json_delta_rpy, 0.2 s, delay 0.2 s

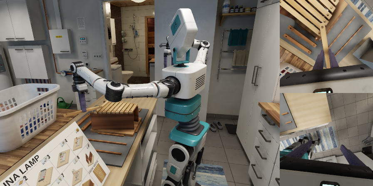R 349 -368 322, 0 0 -100, 0 -100 0, 128. L 463 516 208, 0 1 -100, -94 35 0, 20. Base. Camera -419 1098 647, 57 -75 -33, -80 -60 -3

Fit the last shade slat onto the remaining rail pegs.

{"left": {"position": {"x": 16.5, "y": -49.7, "z": -0.6}, "rotation": {"roll": -0.1, "pitch": 0.1, "yaw": 12.9}, "grip": 0.07}}
